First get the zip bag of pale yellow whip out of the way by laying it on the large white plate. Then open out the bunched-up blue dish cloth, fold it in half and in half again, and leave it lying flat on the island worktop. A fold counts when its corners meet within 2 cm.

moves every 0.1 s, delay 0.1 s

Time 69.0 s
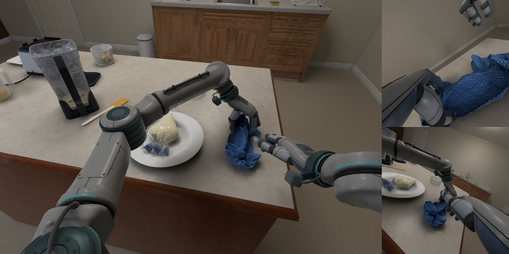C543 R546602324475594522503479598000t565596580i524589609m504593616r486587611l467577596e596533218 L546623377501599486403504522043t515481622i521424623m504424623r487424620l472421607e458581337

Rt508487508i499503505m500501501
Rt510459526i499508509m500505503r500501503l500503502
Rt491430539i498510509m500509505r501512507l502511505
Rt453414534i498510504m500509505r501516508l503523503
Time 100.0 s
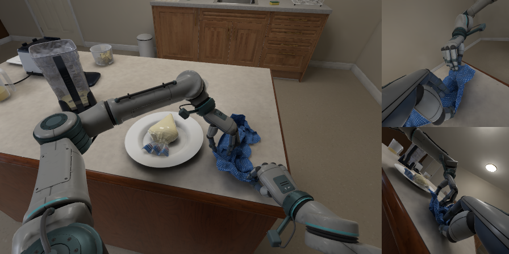C543 R541621326483584551473447580000t515543622i521555621m504550624r488548620l472550606e611594214 L523618350502597478406509532027t514474623i521433623m504433623r487432620l472431607e426580329

hold
hold
L504488508501499500500t500502500i500497500m500497500r500498500l500497500
L508477517503498500500t500514500i500486500m500485500r500486500l501489499
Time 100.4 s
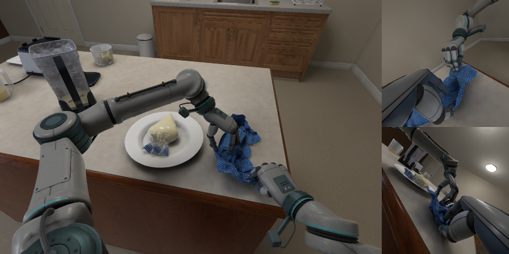C543 R541621326483585551473447580000t515543622i521555621m504550624r488548620l472550606e611594214 L524616351502598478406509532026t515473622i521432623m504432623r487432620l472430607e427579329

L513479527506497500500t500520500i500480500m500484500r500485500l500484498e520495510
L517486534509497501500m500484500r500487500l500487498e524498511
L519489538510496501500r500491500
L519490539510496501500l500495499
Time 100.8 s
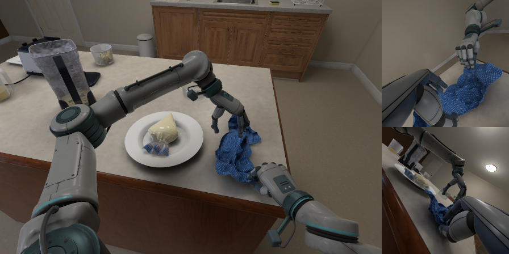C543 R541622326483585551473447580000t515543622i521555621m504550624r488548620l472550606e611594214 L531608366502599489404505528063t515492622i521413623m504414623r487415620l472415605e437577333

L518490538511496500500
L518490536511496500500
L515492530509497501500
L511494522507498500500
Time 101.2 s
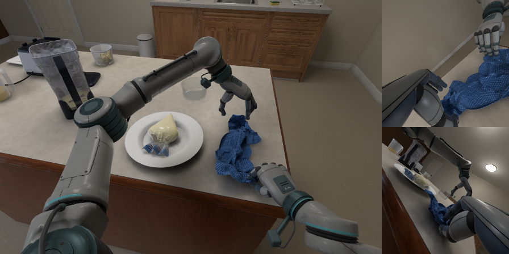C543 R541622326483585551473447580000t515543622i521555621m504550624r488548620l472550606e611594214 L538604381501600503403501524065t515492622i521413623m504412623r487413620l472412604e450573336

L506497513
L502499505502499500500
hold
hold
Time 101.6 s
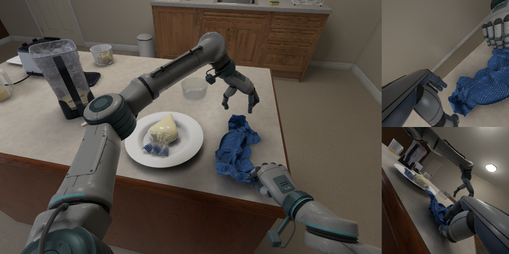C543 R541622326483585551473447580000t515543622i521555621m504550624r488548620l472550606e611594214 L540603385501600507402500522065t515492622i521413623m504412623r487413620l472412604e452573336

L504509491498505500500t500494500i500505500m500505500r500504500l500504501e503508501
L508518483495510500500
L510523479494511500500i500505500m500505500
L509523479494511500500i500503500m500504500r500504500
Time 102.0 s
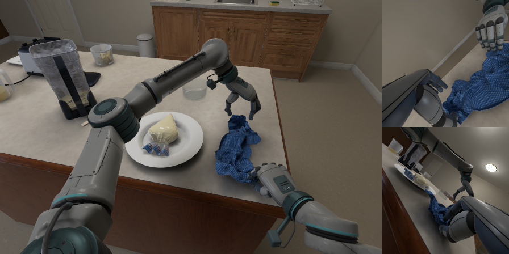C543 R541622326483585551473447580000t515543622i521555621m504550624r488548620l472550606e610594214 L543610378502600501406501533055t515487622i521418623m504417623r487416620l473415605e454576336

L507522483495509500500
L505522489496506500500t500499500l500499500
L502520496t500499500i500502500m500501500l500495499
L500517499t501489498i500508500m500504499l500497499
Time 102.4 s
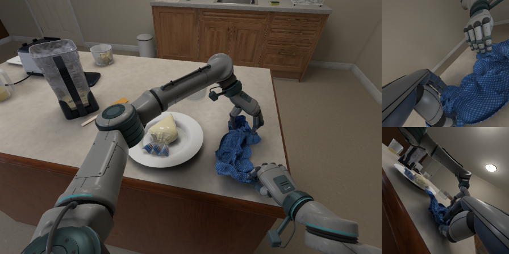C543 R541622326483585551473447580000t515543622i521555621m504550624r488548620l472550606e610594214 L545619373502600495409503542051t515486622i521420623m504420623r487419620l472414605e456580336

L500515500t500497499i500502500m500501500l500504501
L500514500t500502500i500498500m500499500
L500509500
hold
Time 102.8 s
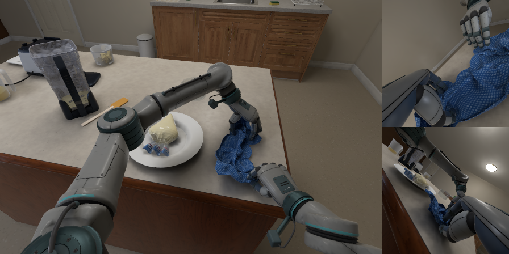C543 R541622326483584551473446580000t515543622i521555621m504550624r488548620l472550606e611594214 L545624373502600495409503542047t515482621i521421623m504420623r487419620l473417606e456582336

L499503501t500504501
Lt500504501
Lt500512501i500493500m500493500r500494500l500494499
Lt500527500i500482498m500481500r500483500l500488496
Lt501532498i500479496m500479500r500480500l500485494
Lt501531495m500484499
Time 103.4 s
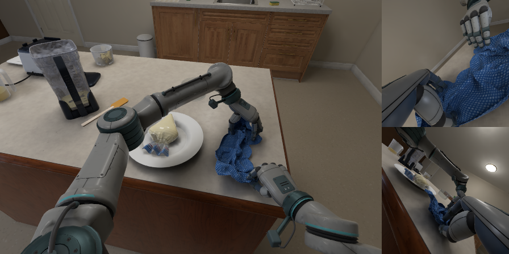C543 R541622326483584551473446580000t515543622i521555621m504550624r488548620l472550606e611594215 L545623373501600496409503542075t515498623i521408622m504408623r487408620l473409604e456582337

L499504502500500500500t501519495m500492500l499492496
Lr500496499l499496498e500503500
L499500500500500500500t500502500
Lt499495502
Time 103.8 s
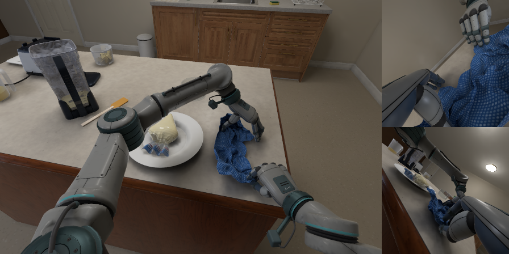C543 R541621326483585551473447580000t515543622i521555621m504550624r488548620l472550606e611594214 L545624373501600496409503542093t516522618i521398619m504396623r487397620l472399599e456582336

Lt499489504
L499500501500500501500t499489503
Lt500487503i500504501m500502500r500505500l500504502
Lt500481503i500508502m500505500r500506500
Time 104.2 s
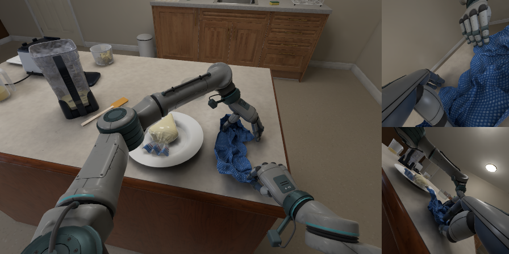C543 R541621326483584551473447580000t515543622i521555621m504550624r488548620l472550606e611594214 L544624373500600496409502542093t515513621i521398619m504396623r487396619l472399599e456582336

Lt500476503i500511503m500506501
L500503500500500500500t500501500i500496499m500498500r500496500l500497498
Lt500508499r500497501l500496498
Lt500512498l500498499
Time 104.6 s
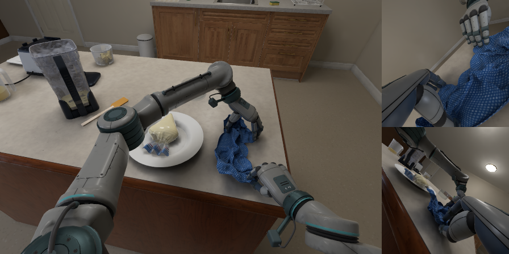C543 R541621326483584551473446580000t515543622i521555621m504550624r488548620l472550606e611594215 L544623374499600497409501542086t515502623i521403621m504399624r487399619l472401600e456581337

L499503501t500508498r500498500
R500500500 Lt500505499l500499500
R500500500
Lt500501500
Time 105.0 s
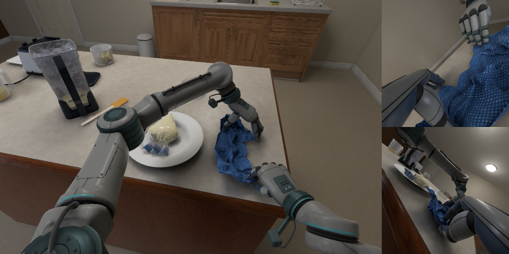C543 R541621326483585551473447580000t515543622i521555621m504550624r488548620l472550606e611594214 L544624373499600496409501542093t515513621i521398619m504396623r487396620l472399599e456582336

Lt500499500
Rt501513494i500495498m501495497l501499500 Lt500498500
Rt500505497i500499500m500502499r499507501l499505501 L500499500t500497501
Rt500493499i500506501m500509500r500512501l499513502 L500496500t500497501
R500498500t499486500i500510502m500515499r500517499l500514502 L501493500t500497501
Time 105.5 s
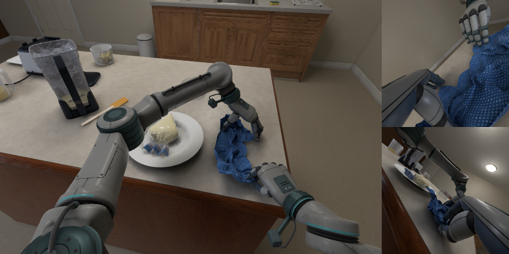C543 R541621326483585551473447580000t516543622i521556621m504552623r487552620l472553607e611594214 L544624373499600496409501542093t515511621i521398619m504396623r487396620l472399599e456581336

R500495499t499485501i500510502l501512501 L501491500
R500495498t500491501i500506501l502506500 L500490500
R501496499i500502500m500503500l501505500 L500490500
Rl500504500 L500494500
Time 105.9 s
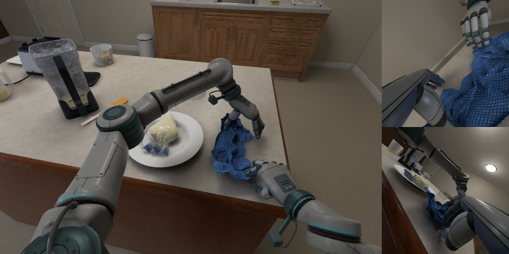C543 R541620325483584551473447580022t515529622i521566623m504565623r487566619l473567608e611593214 L544620373500600496409501542093t515509622i521398619m504396623r487396620l472399599e456580336

Rl500502500
Rl499501500 L500500500
R500500500
hold
Rl500501500
R500500499
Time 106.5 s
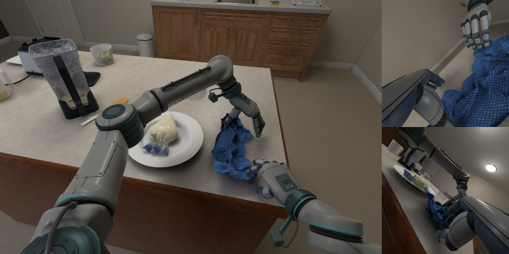C543 R541619325483585551473447580023t515529622i521566623m504566623r487566619l472570608e611592214 L544619373500600496409501542093t515509622i521398619m504396623r487396620l472399599e456579336

hold
hold
hold
R501492496 L499493496499500499500t500496500i500504501m500504500r500504500l500503502
R503483493 L497485491498499498500t500489500i500511503m500511500r500512500l500508504
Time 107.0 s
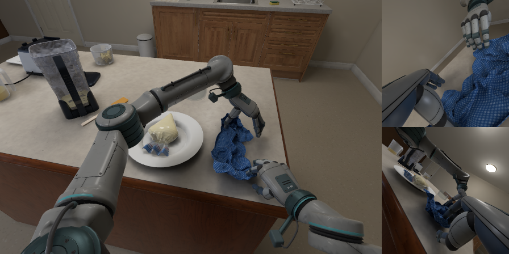C543 R541619325483585551473447580023t515529622i521566623m504566623r487566619l472570608e611592213 L544618373500600496409502542093t515509622i521398619m504396623r487396620l472399599e455579336

R504478492499499500500 L493481485497498497500t500489500i500508502m500511500l500509504e481501498
R506478493498497499500 L489482482496497496500t500489500m500511500r500510499l500508504e474501497
R511487499497491498500 L485489485495497495500t500489500i500509501m500511500r500510500l501506503e472502496
R517497505496486497500 L483496489496498496500t500490500i500519501m500511500r500511500l501506502
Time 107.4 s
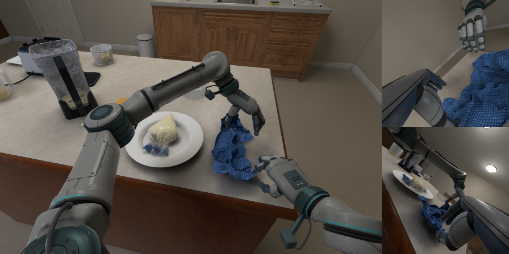C543 R543610322482586548469448580023t515529622i521566623m504566623r487566619l472570608e613582210 L541611367505599491408508538073t515496622i521407622m504409623r487410619l472409603e445579335

R520500508496485498500 L483500492497499497500t500492500i500518501m500512500r500512500l500509503
R519500509496487498500e500493503 L485500494498498497500t500494500i500513500m500512500r500512500l500509503
R518501508496487497500e500512508 L485500494498498497500t500495500i500512500m500513500r500512500l500508502
R518503507495484497500e499513511 L483500493497498497500t500494500i500512500m500513500r500512500l500511502
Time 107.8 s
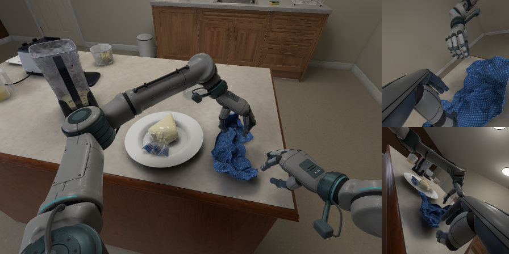C543 R551611324477589539452455575023t515529622i521566623m504566623r487566619l472570608e613577212 L534611363511599488407515535046t515486622i521427623m504424623r487425620l472419607e435580333

R519502508496483498500 L482500493497498497500t500493500i500507500m500512500r500512500l500512501
R517502508496484498500 L482501494497499497500t500492499i500506499m500506499r500506500l500513500
R513502506497487498500 L486500495498499498500t500491500m500504500r500504500l500509500
R506501503 L493500497t500488500m500502500
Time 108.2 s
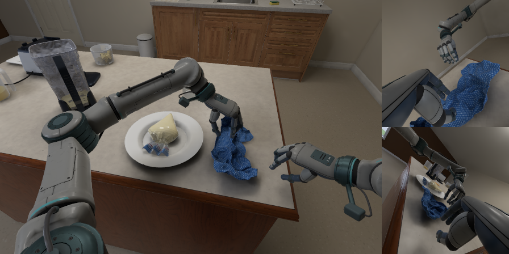C543 R559611327472592527433462564023t515529622i521566623m504566623r487566619l472570608e611581219 L526611360516597484407520532025t515478622i521438623m504437623r487437620l472434608e427580329

Lt500498499i500499500
Lt501487495i500507498m500505498
Lt500495498i500498500m500501499
Lt501482495i500505499m500504498
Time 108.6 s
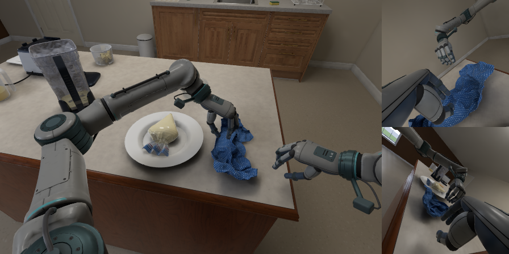C543 R560612328472593525431462562023t515529622i521566623m504566623r487566619l472570608e611581219 L525611360516597484407520532010t516466620i521442621m504441622r487438620l472436608e426580329

R500500500t505502500i500505500m500501500 Lt503475489i499510497m501507497
Rt528515497i501525499m500516503r500507501l500501500 Lt504472485i499515494m501509496
Rt546533485i504554487m500546499r498525501l496511498 Lt503480488i499513495
Rt544549470i505561475m500570483r497551493l491531490 Lt503483491i500515495m500503499
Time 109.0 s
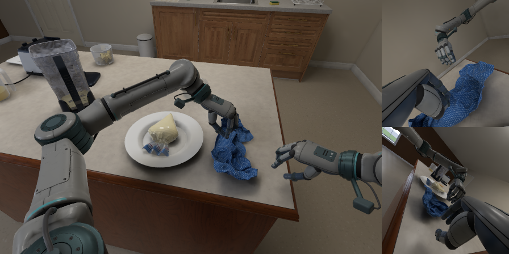C543 R560612328472593525431462562028t533536622i522582623m504576625r487570620l472571608e611581219 L525611360516597484407520532000t516450615i520443621m505447619r487438620l472436608e426580329

Rt519556459i504546471m501562474r496561477l490539482 Lt503485490i500514495
Rt496545464r497543479l492536476 Lt503484490i500515495
Ri501509490r499521484l497520483 Lt503484489
Rt492510492i500502498m500506493r499509491 Lt503485489i500515495
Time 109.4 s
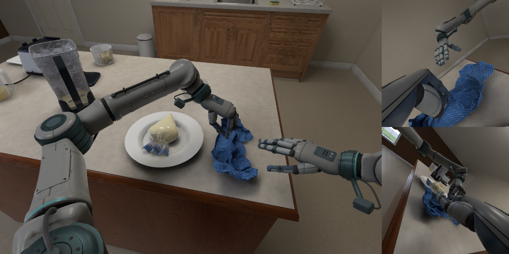C543 R560612328472593525431462562030t564597578i527639594m504645602r483634601l461615588e611581219 L525611359516597484407520532000t516450615i520443622m504447620r487438620l472436608e426580329

Rt494504498i500501499r500507493l500503497
R499506506499495499500l500502498 L499502500500499500500t498519506i501493502m500492503
R497515514498489497500t497501501 L497507501500498500500t498519506i501491502
R494522521497485496500t499500501l500501499 L496511502500497500500
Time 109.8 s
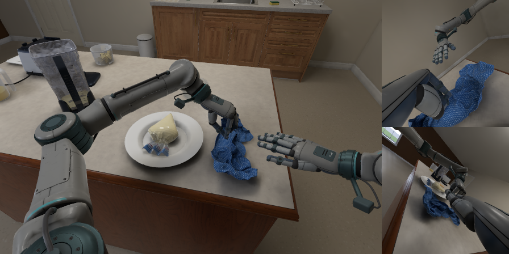C543 R560613330472593523428464558026t556604574i527640593m504650597r483642593l461620582e609583225 L525611360516597484407520531000t515456617i522442622m504444621r487438620l472436608e425581329

R494525524497484495500r500501499l500501499 L496512502500497500500i500497501
R494525522498484495500 L496512502500497500500t501502501i499500500
R495525519498485495500 L496512501500497500500t501500501i499501500
R496524514498490497500 L497514500t501499501i499501500
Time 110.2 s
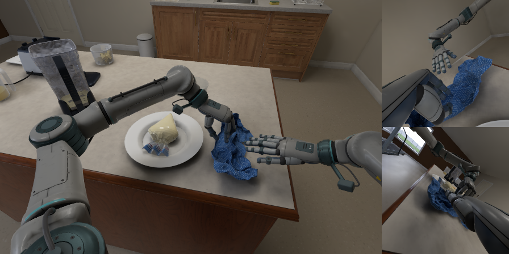C543 R557624338474596512413471540026t555604575i527640593m504650597r483642592l461621581e600586243 L523616360517597484406520526016t514469621i522436623m504439623r487438620l472436608e423581327

R498521507499495498500 L498515500t500498500
R500519502 L500515500i500501500
R501517501e497510500 L501514500t500499500i500501500
R500512500e498509500 L500510500t501499500m500501500r500505500l500505500
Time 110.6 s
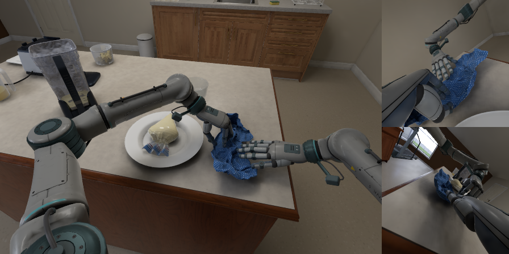C543 R557634341476597509410474534026t555604575i527640593m504650597r483642592l461621581e596590247 L523623360517597485405520525014t514467621i522437623m504439623r487438620l472436608e422583327

R500505500 L499506500t501493498i499505499m500502499r500506500
L500505500500500500500t502489496i499508498m500504498l500505500
Lt501489497i499508498m500504499
Lt500495499r500502500l500502500
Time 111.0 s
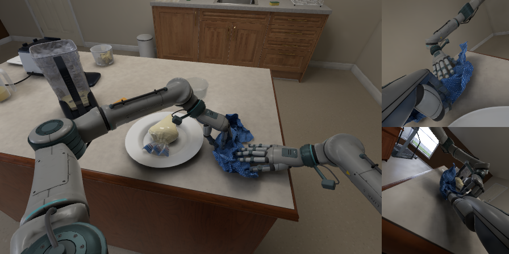C543 R557636341476597509410474534026t555604575i527640593m504650597r483642592l461621581e596591247 L523625361517597485405521525000t516457618i521443621m504442622r487444620l472442608e423583327

Lt500501501i500501500
Lt500504502r500502500l500502500
Lr500502500l500502500
Lt499504502i501500500m500501501r500502500l500502500
R500501501 L499502500i500499500l500502500
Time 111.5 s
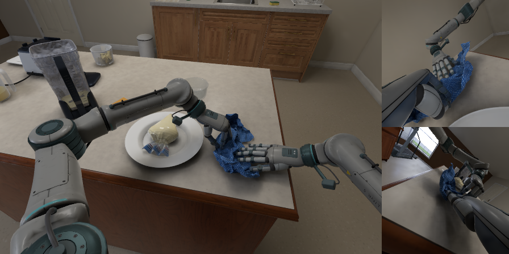C543 R557636341476597509410474534026t555604575i527640593m504650597r483642592l461621581e596591247 L523625361517597485406521525000t516457619i521444621m504443622r487447620l472445607e422583327

R499503501 L499504500t499504502r500501500
R498504501 L499505500r500501500
R499504501 L499506500t499504502
R500504501
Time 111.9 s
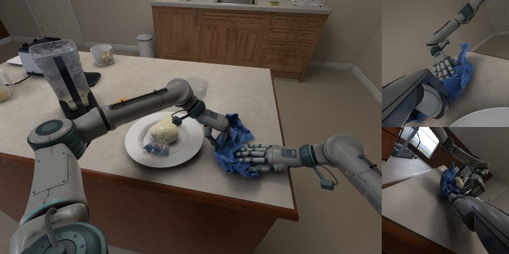C543 R556637342476597509410474534026t555604575i527640593m504650596r483642592l461621581e595591248 L523625361518597485406521525000t516457619i521443622m504443623r487448620l472446607e422583327

R501503500 Lt499505502
R503502499
R506502499m500499502
R508501499
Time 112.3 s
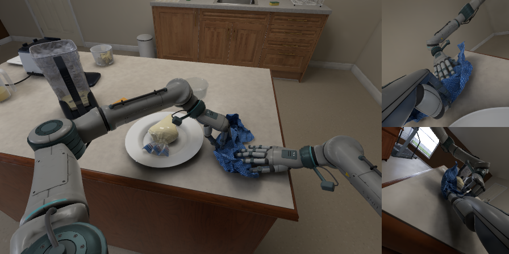C543 R558638341475596510410474534027t555604575i527640592m504651595r483642592l461621581e596592247 L523625361518597485406521525000t516457619i521443622m504443623r487448620l472446607e422583327

R508501499i500500499m500498503
R509501498
R509501498i500500499
R509501499i500499500m500497504
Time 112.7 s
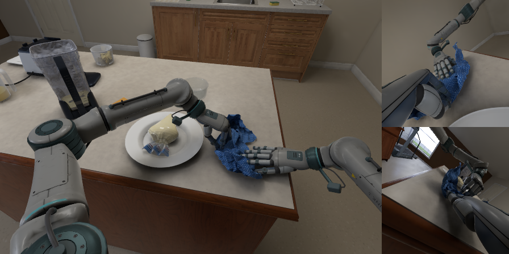C543 R561638340475596510410474534027t555604575i527641592m504651595r483642592l461621581e597592246 L523625361518597485406521525000t516457619i521443622m504443623r487448620l472446607e422583327

R508501499
R508501499
R507501499m500496504
R506501499i500500501
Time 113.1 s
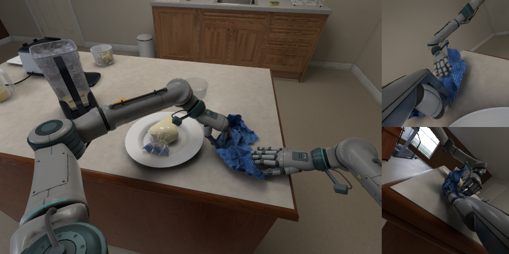C543 R565638339475596510410473534027t555604575i527640592m504651596r483642592l461621581e598591245 L523625361518597485406521525000t516457619i521443622m504443623r487448620l472446607e422583327

hold
hold
R500502501
hold
Rm500496504
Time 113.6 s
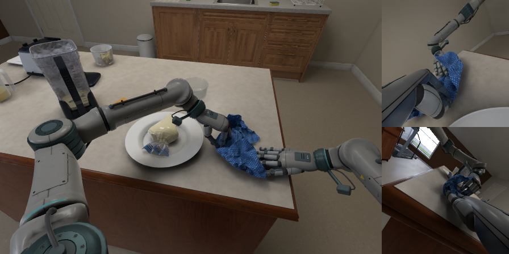C543 R565638339475596510410473534026t555604575i527640593m504650596r483642592l461621581e598591245 L523625361518597485406521525000t516457619i521443622m504443623r487448620l472446607e422583327

Rm500496505
hold
hold
hold
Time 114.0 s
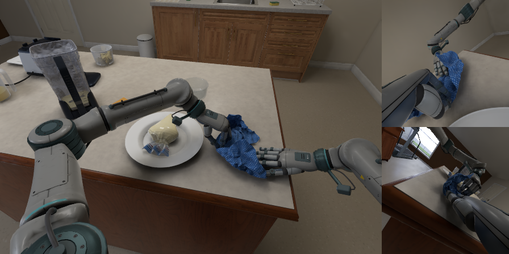C543 R565638339475596510410473534026t555604575i527640593m504650596r483642592l461621581e598591245 L523625361518597485406521525000t516457619i521443622m504443623r487448620l472446607e422583327

hold
hold
R504496500m501496505
R508490499
R510485498
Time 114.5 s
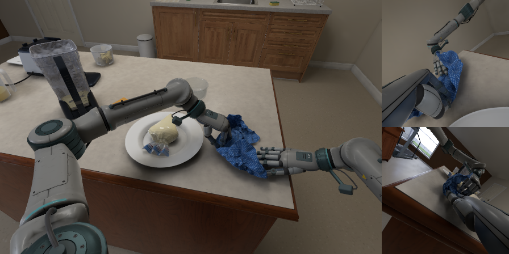C543 R567635339476596510410474534025t555604575i527640593m505647600r483642592l461621581e598590244 L523624361518597485406521525000t516457619i521443622m504443623r487448620l472446607e422583327

R510480498m500502498
R510474498m499503496e504490497
R508469499499500500500e503487497
R500467500496501498500e500484502
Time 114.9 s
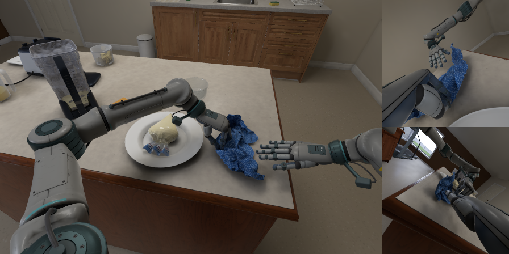C543 R571624337476597509410474534026t555604575i527640593m504649598r483642592l461621581e600585243 L523624361518597485406521525000t516457619i521443622m504443623r487448620l472446607e422583327

R490467502493503497500e497480507
R482469504491504496500i500500499 Le501504500
R479471504490504495500
R481477503491503496500
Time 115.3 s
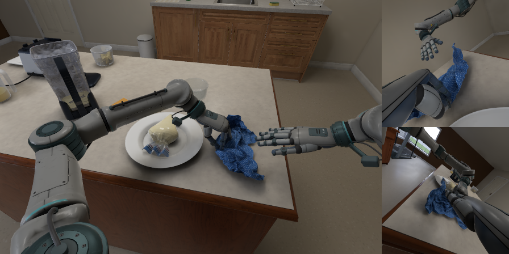C543 R565611338482598498410484542026t555604575i527640592m504649597r483642592l461621581e598576247 L523625361518597485406521525000t516457619i521443622m504443623r487448620l472446607e422584327

R486483503493503497500
R493492502i500500501
hold
hold
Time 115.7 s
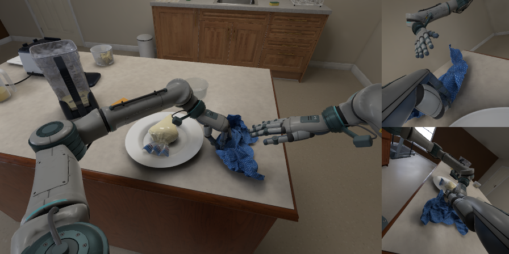C543 R561606338485599493411490545026t555604575i527640592m504649597r483642592l461621581e596572249 L523625361518597485406521525000t516457619i521443622m504443623r487448620l472446607e422584327

hold
Ri500500499
R500501502
hold
R500501502
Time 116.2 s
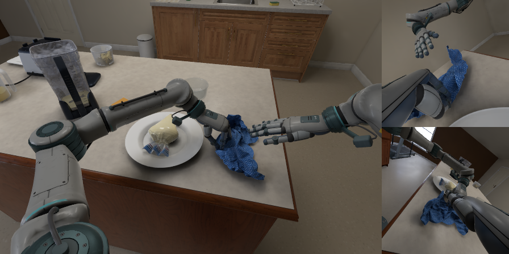C543 R561606338484599493411489545026t555604575i527640592m504649597r483642592l461621581e595572250 L523625361518597485406521525000t516457619i521443622m504443623r487448620l472446607e422584327

hold
Ri500500501
hold
hold
